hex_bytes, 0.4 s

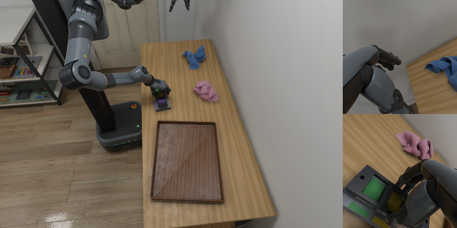R -76 896 802, -2 100 -2, 97 3 24, 52, tips 16 11 124, 27 80 124, 6 80 124, -13 42 56. L 46 642 1319, 0 100 0, -97 0 -25, 96, tips 17 13 122, 29 -106 123, 6 -107 125, -18 -107 121. Base. Camera 953, -1 81 59, 100 1 0

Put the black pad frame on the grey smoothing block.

80A8058228008008009C980B8167FE80080080080080C8087FE80C801800800800800800800000800800800800800800800800800800800800800800800
